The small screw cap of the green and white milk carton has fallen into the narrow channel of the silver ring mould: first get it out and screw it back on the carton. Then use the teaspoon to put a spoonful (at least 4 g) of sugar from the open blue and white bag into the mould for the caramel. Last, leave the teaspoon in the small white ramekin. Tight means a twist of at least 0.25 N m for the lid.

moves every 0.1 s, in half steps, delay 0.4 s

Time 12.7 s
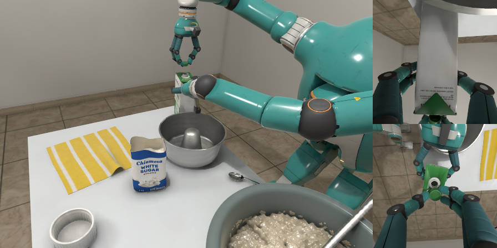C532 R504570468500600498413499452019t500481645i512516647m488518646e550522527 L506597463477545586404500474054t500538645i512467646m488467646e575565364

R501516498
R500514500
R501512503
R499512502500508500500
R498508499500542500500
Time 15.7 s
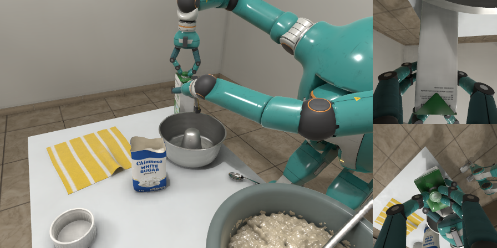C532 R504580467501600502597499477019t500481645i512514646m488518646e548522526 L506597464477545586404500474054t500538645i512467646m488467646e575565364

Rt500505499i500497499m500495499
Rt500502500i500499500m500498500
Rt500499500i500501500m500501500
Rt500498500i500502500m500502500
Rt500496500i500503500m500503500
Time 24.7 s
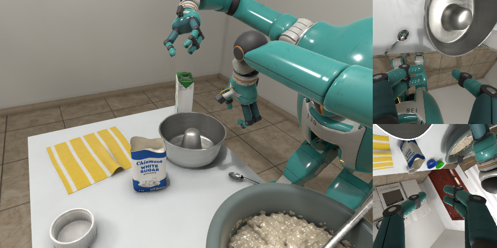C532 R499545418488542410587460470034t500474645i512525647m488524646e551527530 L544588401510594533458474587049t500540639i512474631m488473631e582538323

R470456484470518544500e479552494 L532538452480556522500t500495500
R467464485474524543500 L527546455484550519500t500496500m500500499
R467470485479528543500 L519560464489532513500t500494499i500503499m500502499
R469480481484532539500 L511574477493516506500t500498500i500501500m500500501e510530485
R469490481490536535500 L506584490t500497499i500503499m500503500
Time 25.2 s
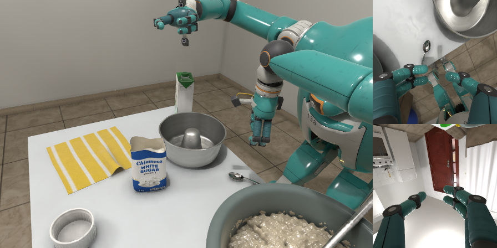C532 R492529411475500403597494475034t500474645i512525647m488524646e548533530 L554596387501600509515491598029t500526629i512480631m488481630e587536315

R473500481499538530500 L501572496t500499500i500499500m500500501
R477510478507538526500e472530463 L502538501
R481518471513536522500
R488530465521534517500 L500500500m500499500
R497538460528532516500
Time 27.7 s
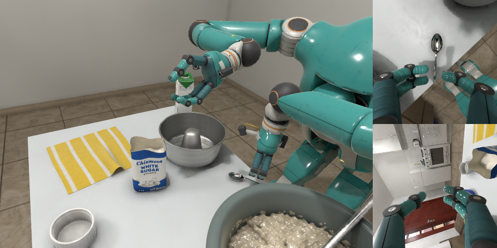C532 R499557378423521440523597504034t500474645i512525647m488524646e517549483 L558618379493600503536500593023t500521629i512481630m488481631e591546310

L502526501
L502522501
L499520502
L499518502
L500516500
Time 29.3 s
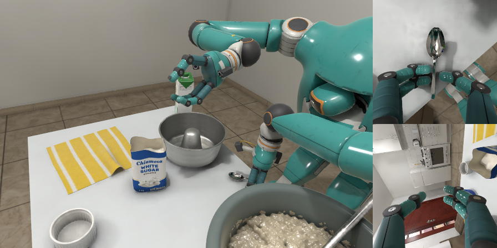C532 R498557378423521440523597504034t500474645i512525647m488524646e517549483 L558632380493600503536500593013t500515629i512486630m488486631e590555312

Lt500501500i500505500m500501500
Lt500499499i500500499m500501498
Lt500497497i500501498m500503497
Lt500495497i500502498
hold
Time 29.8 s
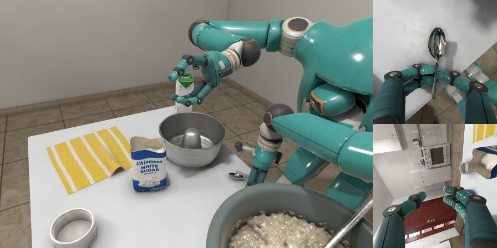C532 R499557378423521440523597504034t500474645i512525647m488524646e517549483 L558632380494600503536500593003t500512630i512493631m488492632e590555312

Lt500495498i500504498m500504499
hold
hold
hold
L500498500
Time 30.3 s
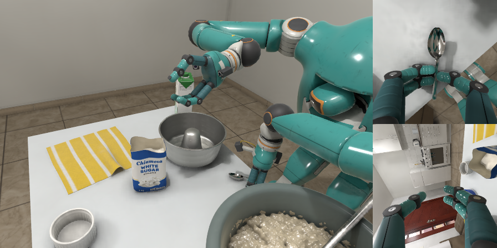C532 R499557378423521440523597504034t500474645i512525647m488524646e517549483 L558632380494600503536500593002t500512628i512493630m488492630e590555312

L500494500
L500488500
L500482500t500498500i500503499
L502472501
L502460501
L500444500
L500432500e500454494
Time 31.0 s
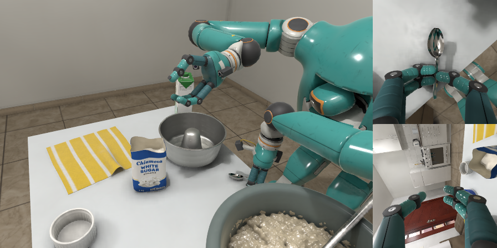C532 R499557378423521440523597504034t500474645i512525647m488524646e517549483 L558631380493600503536500593000t500510628i512494630m488493630e590554312

L499428497t500497498m500502500e499450497
L493434495500498500500e501456496
L488444491501484498500
L484452487499468497500
L478462485498454499500
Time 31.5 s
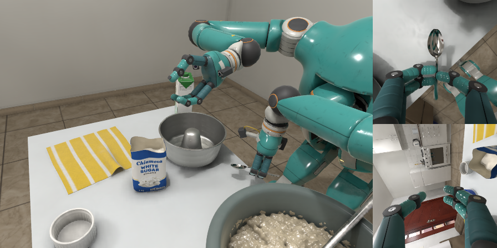C532 R498557378423521440523597504034t500474645i512525647m488524646e517549483 L558618380493600503536500593000t500511629i512494630m488494630e590546311

L473468481496446499500
L471470480496440499500
L471472480498440499500
L468476477498440499500
L467478476498440499500
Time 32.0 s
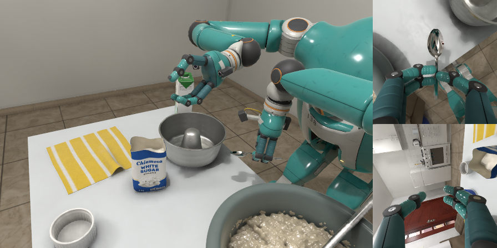C532 R499557378423521440523597504034t500474645i512525647m488524646e517549483 L555604377494600501515500599000t500511630i512494630m488495630e591537310

L467478476498440499500e496478509
L468476479498442499500e492480514
L467476480496442499500e492482514
L469478481496440499500
L466476478497440501500
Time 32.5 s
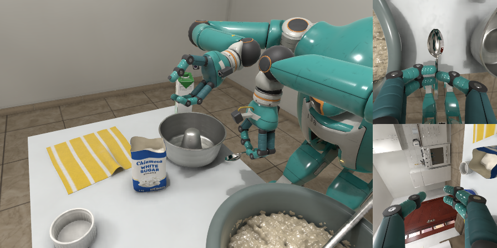C532 R499557378423521440523597504034t500474645i512525647m488524646e517549483 L547596371496600496460502592000t500511630i512494630m488495630e590533312

L467480476498440499500
L467476476498440499500
R501502498 L468476479496442499500t500496497m500501500
R511508494501500498500 L468476479496440500500
R522518487503498497500 L468478479497440501500
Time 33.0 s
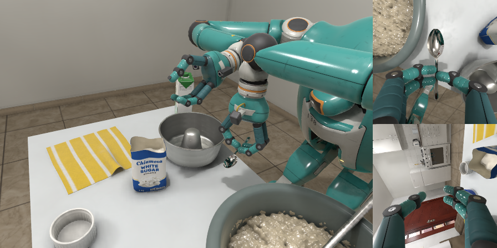C532 R498557378423521440523597504034t500474645i512525647m488524646e517549483 L538590366501600492417505556000t500511630i512494630m488495630e588529315

R536528480505496493500 L467478476498440499500
R545536473506496491500 L467478476498440499500
R550542472507496492500 L468478477498442499500
R550542472507494492500 L468476477498442499500
R550542472506494491500 L468476477496440499500
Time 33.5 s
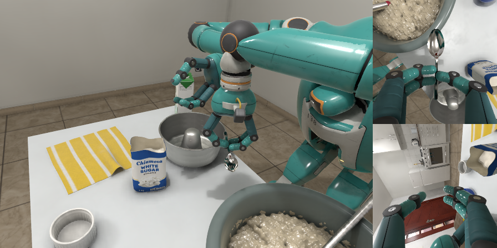C532 R501559377423522440524597505034t500474645i512525647m488524646e516550481 L529584360506600492400506502000t500511629i512494630m488494630e585526320

R545538473505496493500 L470480479496444499500
R528524483504496495500 L481488488497466501500
L493496495499488502500
L500498500
R500500500
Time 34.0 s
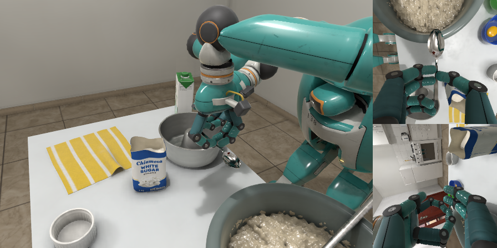C532 R514570369428532438531594512034t500474645i512525647m488524646e516557468 L520577353511599495415507448000t500511629i512494630m488494630e582524327

hold
hold
R496502494501500503500
R490506487505498504500
R483508483507496505500
R478508478508496507500
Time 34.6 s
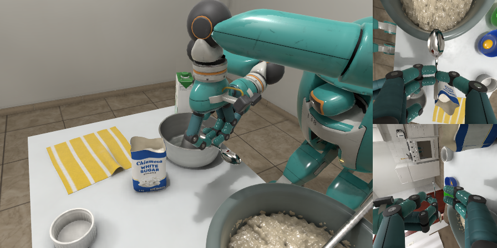C532 R518573367430534437533593514034t500474645i512525647m488524646e516559465 L518576352512599496424506436000t500511629i512494630m488494630e581524329

R475510477510496508500
R477510478508496507500
R486506486505498504500
hold
hold
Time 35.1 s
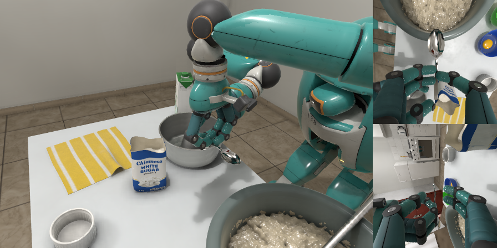C532 R514575363430534438528594520034t500474645i512525647m488524646e516558464 L518576352512599496424506436000t500511629i512494630m488494630e581524329

hold
R499498502t500505500i500495500m500496500
R498496499
Rt500505500i500495500
R500500500t500505500i500495500m500496500
Rt500505500i500495500m500496500
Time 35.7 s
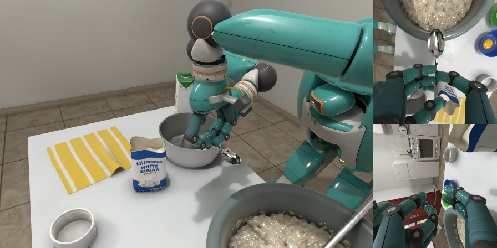C532 R511576360430534438525594523034t500474645i512525647m488524646e516558462 L518576352512599496424506436000t500511629i512494630m488494630e581524329

Rt500505500i500495500
Rt500505500i500495500m500496500
Rt500505500i500495500m500496500
Rt500505500i500495500
Rt500505500i500495500m500496500
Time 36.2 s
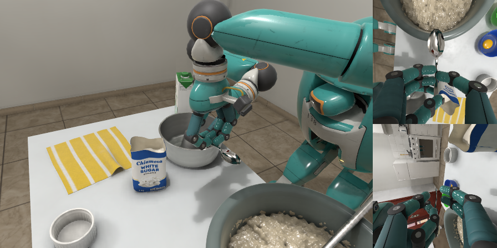C532 R511575360430534438525594523018t500483645i512517647m488518646e516558462 L518576352512599496424506436000t500511629i512494630m488494630e581524329

Rt500505500i500495500m500496500
Rt500505500i500494500m500496501
Rt500504500i500494499m500496500
Rt500499500i500500499m500495500
Rt500499500i500500499m500495500
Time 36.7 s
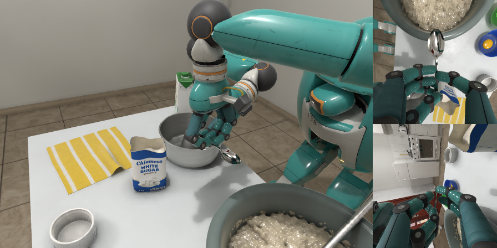C532 R511575360430534438525594523005t500490645i512510647m488513646e516558462 L518576352512599496424506436000t500511629i512494630m488494630e581524329

Rm500495500
Rt500507497i500494498m500497498
Rt500516492i500486494m500490494
Rt500524486i500480491m500483491
Rt500525485i500479490m500481490
Rt500523486
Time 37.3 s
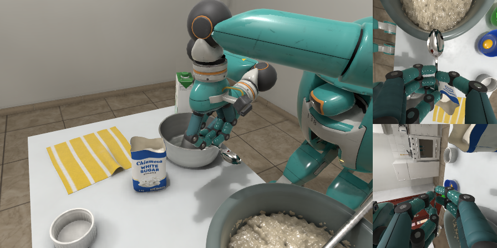C532 R511575360430534438525594523000t500491646i512509647m488508647e516558462 L518576352511599496424506436000t500510629i512494630m488494630e581524329

Ri500479489
hold
Lt500497498i500502499m500500501
Lt500499499i500501499
Lt500501500i500499500m500499500
Lt500502500i500498500m500498500
Lt500504500i500496500m500496500
Lt500505500i500495500m500495500
Lt500512502i500487500m500486500
Lt500517501i500483500m500483500
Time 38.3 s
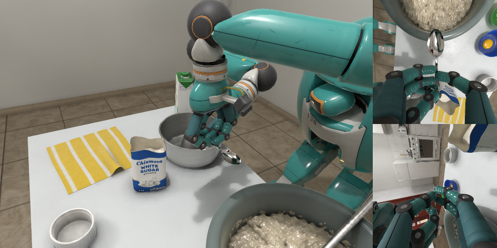C532 R511575360430534438525594523000t500495645i512507647m488507646e516558462 L518576352511599496424506436000t500511629i512494630m488494631e581524329

Lt500512501i500484500m500484500
hold
Lt500502500
hold
L500498500t500500499
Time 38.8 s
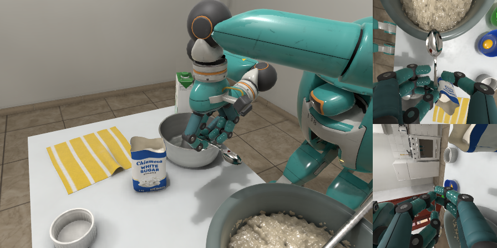C532 R511575360430534438525594523000t500495645i512507647m488507646e516558462 L518576352512599496424506436024t500523631i512482630m488482631e581524329

L498484499
L496466500
L496452499498508499500
R499500502 L498446495495518502500
R490496515497498501500 L501454487487536506500
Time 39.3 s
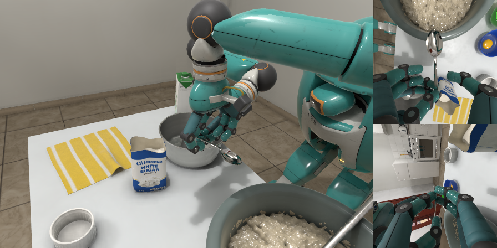C532 R511575360430534438525594523000t500495645i512507647m488507646e516558462 L518575352512599496424506436041t500529630i512472630m488472631e581523329

R477492532495498502500 L503466482480554507500
R458486550490498504500 L504478480477562508500
R446482565487498506500e507474602 L504484484478564511500
R441482571488498504500 L503492488478564511500
R441484571488496504500 L500496494478564513500
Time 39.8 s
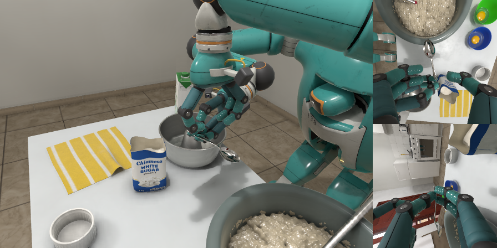C532 R509575363430533437525594522000t500495645i512507647m488507646e516557464 L517563349507599488412501452041t500529629i512472630m488472631e582517332

R441484573487496506500 L497502501479562515500e526482467
R442486576487498506500 L496510509481562516500
R446488577487498506500 L491518516481562516500
R447492578487498506500 L487528523478560517500
R449494581487498506500 L481538536473558519500
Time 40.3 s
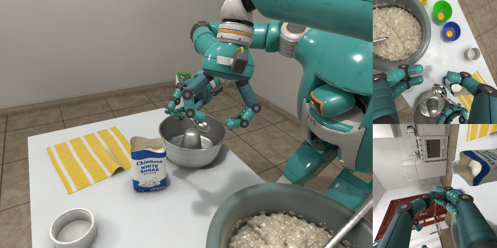C532 R495570380430523432520597512000t500495645i512507647m488507646e519551490 L517560346483594469402486512041t500529629i512472630m488472631e588512323

R449494581487496506500t500522487i500479488 L478550549470554522500
R449494581485496505500 L474562561471552525500
R453498574488498504500 L471570568471550523500
R473500545 L467574573472544521500
R491500516497500501500 L463576576472542521500
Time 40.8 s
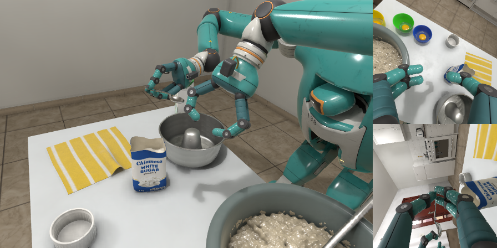C532 R480567402431511428515599501000t500495644i512507646m488507646e531542513 L513567353450581468427481566041t500529629i512472630m488472631e592512316

L463578576472540521500e460548551
L466574570473538519500e465548551
L478546545484524513500
hold
hold
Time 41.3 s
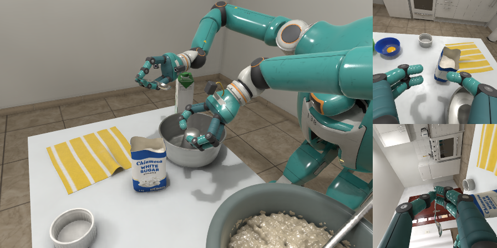C532 R473567414432504427512599495000t500495645i512507646m488507646e539537522 L503586372423560477466492594041t500529629i512472630m488472631e584523324

L501500498
hold
hold
hold
hold
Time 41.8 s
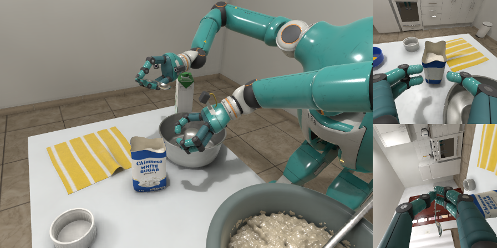C532 R473566414432504427512599494000t500495645i512507646m488507646e539537522 L499594380416552483480499598041t500529629i512472630m488472631e579530331

Lt500502502i500498502m500498502
Lt500509509i500489510m500489510
Lt500527516i500472516m500472516
Lt500537514i500466514m500466514
Lt500534506i500471506m500471506
Lt500519500i500485501
Lt500509499i500490499m500490499
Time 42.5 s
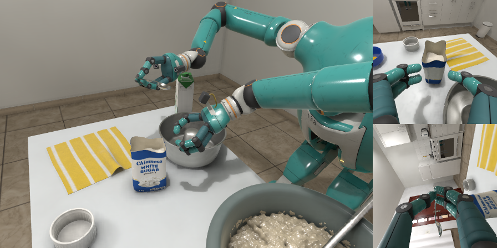C532 R473566414432504427512599494000t500495645i512507646m488507646e539537522 L499594380416552483480499598054t500535636i512465637m488465637e579530331

hold
hold
L490510498t500489500i500510500m500510500
L479522494t500488500i500512500m500512500
L469536492t500490499i500511499m500511499
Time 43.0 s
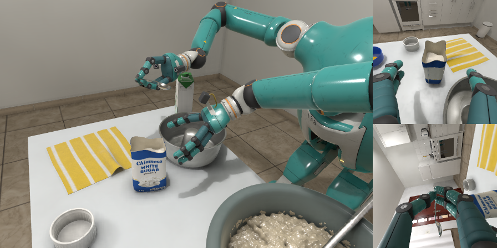C532 R473566414432504427512599494000t500495645i512507646m488507646e539537522 L499594380416552483480499598126t500574646i512428647m488428647e579530331

L461544491t500492499i500510499m500510499
L456550491t500494500i500505500m500504500
L457550494t500494500i500506500m500506500
L458548492t500499500i500502500m500502500
Ri500478488m500482491 L463544490t500498501i500508501m500508501
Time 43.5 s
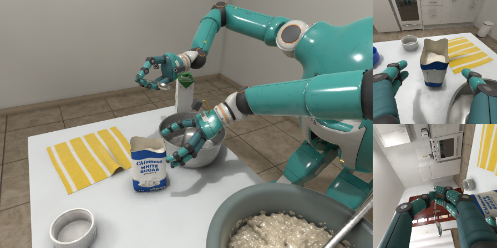C532 R473566414432504427512599494000t500495645i512507646m488507646e539537522 L494600379416552483479499598107t500563646i512439647m488439647e578534332

L479528494t500501499i500502500m500502500
Lt500497499
L500500500t500491500i500506500m500506500
Lt500498500i500499500m500499500
Lt500498500i500503500m500503500
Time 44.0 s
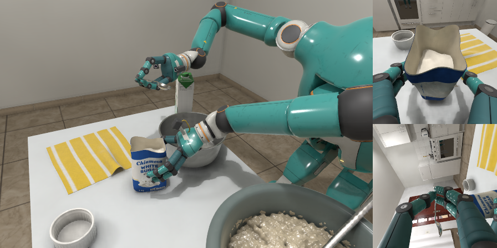C532 R473566414432504427512599494000t500495645i512506646m488507646e538537522 L483613376416552483479499598093t500557646i512448647m488447647e576546337

Lt500498500i500505500m500505500
Li500505500m500504500
Lt500496500i500505500m500505500
Lt500496500i500505500m500505500
Li500505500
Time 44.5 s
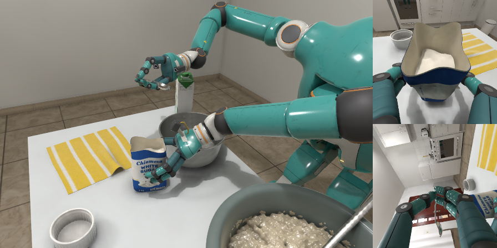C532 R473566414432504427512599494000t500495645i512506646m488507646e539537522 L483613376416552483480499598085t500552646i512450647m488450647e576547338

Lt500497500i500505500m500505500
Lt500497500i500505500m500505500
Lt500496500i500505500m500505500
Lt500496500i500505500m500505500
Lt500495500i500501500m500505500
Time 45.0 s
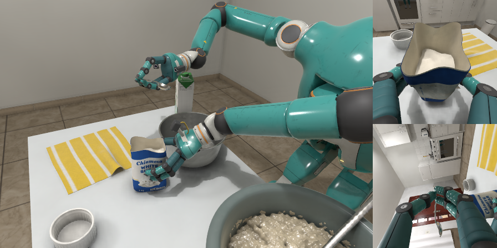C532 R473566414432504427512599494000t500495645i512506646m488507646e539537522 L483613376416552483480499598073t500547646i512458647m488457647e576547338

Lt500495500i500499500m500505500
Lt500499500m500500499
Lt500492499i500508499m500507499
Lt500482497i500515498m500514498
Lt500475494i500520496m500521496
hold
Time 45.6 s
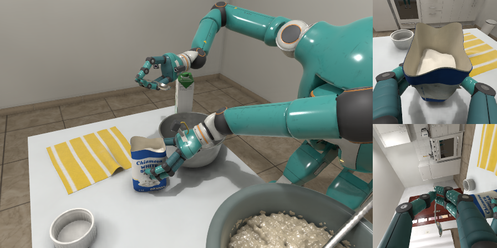C532 R473566414432504427512599494000t500495645i512506646m488507646e539537522 L483613376416552483480499598062t500541646i512462647m488463647e576547338

Lt500475494i500520496m500521495
Lt500476494i500519496m500521495
hold
Lm500518496
R500498500 L500496500
R499484497e500496500 L499482504e505500498
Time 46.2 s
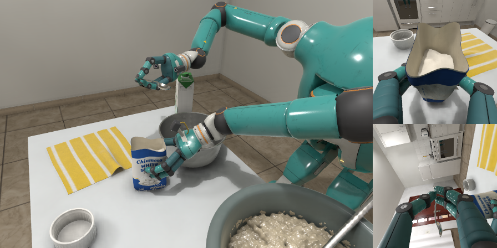C532 R473566414432504427512599494000t500495645i512506646m488507646e539537522 L483613376416552483480499598051t500536645i512468646m488468646e576547338

R501464498497500501500e505490504 L497460503497500501500e514500493
R502448501t500521488i500478487e508484507 L496442499e518490492
R502442501499500502500e512480509 L501438498499500502500e520484493
R500444500e510478506 L500440500e522478498
R500454500e509482504 L500454500e521478506
R500464500e510488502 L502464501e523482513
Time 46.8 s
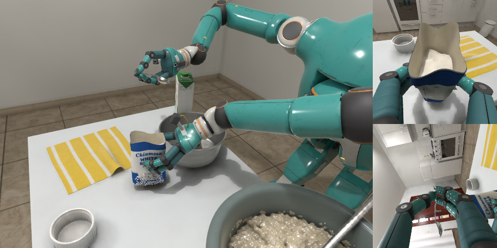C532 R473562414432503427512599493000t500495645i512506646m488507646e539536522 L483608377416552483480500598048t500534645i512470646m488470646e577546337

R500482500501500498500e511496500 L504482501e526488521
R500504500501500496500e508508497 L503502503501500498500e522502522
R498516499e503512497 L503514503e511514511
Re500510500 L504514501501500498500
R500496500500500500500
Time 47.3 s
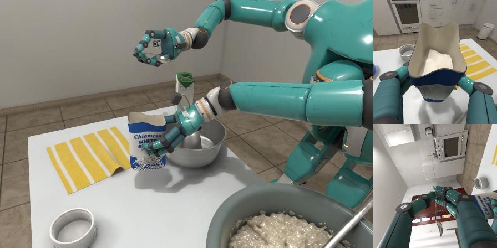C532 R473547414432502427511599493000t500494645i512506646m488507646e542531524 L483593376416551482480500598048t500534645i512470646m488470646e583541337

hold
hold
L512490498500506496500
L531478493500512489500
L555464487497522481500
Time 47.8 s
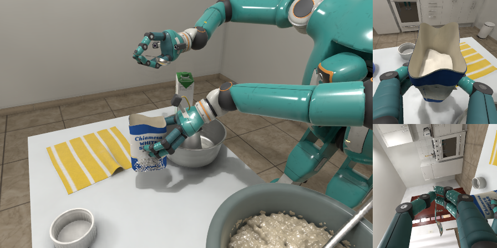C532 R473549414432504427513599494000t500494645i512506646m488507646e543533523 L483595377416552483480500598048t500534645i512470646m488470646e586542340

L573452484496530473500
L585446482497534469500
R500498500 L587444487497536469500
L586446489495536468500
L586446489495536468500
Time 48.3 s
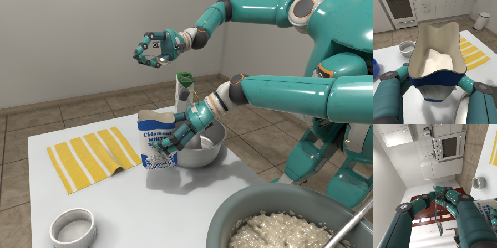C532 R473549414432504427512599494000t500494645i512506646m488507646e543532523 L492590375421560491492503600048t500534645i512470646m488470646e588536332

L583450486495536468500
L579452484496536466500
L571456485494534465500
L562462486490532466500
L555470487485530466500
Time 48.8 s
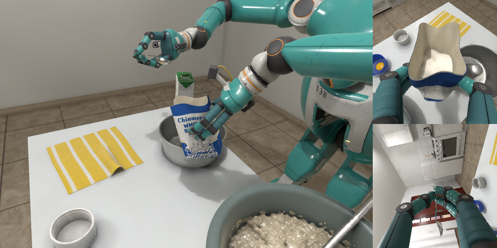C532 R473549414432504427512599494000t500494645i512506646m488507646e543532523 L515577372441580511525504597048t500534645i512470646m488470646e598515313

L549478490481528467500
L540482490477528465500
L532488491475528466500
L524492494477524467500
L519496497478518470500
